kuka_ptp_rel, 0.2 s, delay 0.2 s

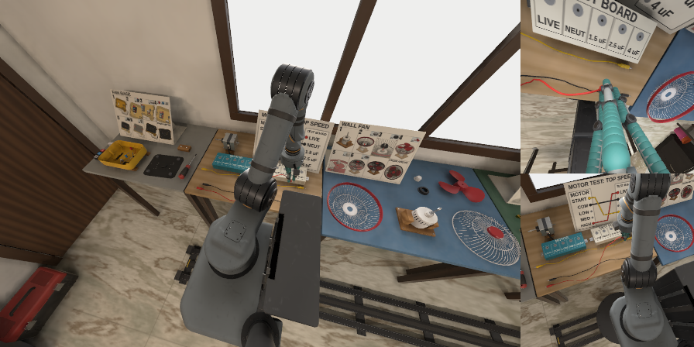R joints 103 4 33 131 -27 18 -60, -87 -421 123, -11 1 -99, -50 -87 4, 15. Torso joints 852. Base. Head -77 54. Camera -44 98 856, 13 -57 -81, -98 -22 0

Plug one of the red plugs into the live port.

PTP_REL {A1 -2.08, A2 5.04, A3 2.50, A4 -5.89, A5 9.99, A6 7.39, A7 -15.50}
GRIP(0.1)
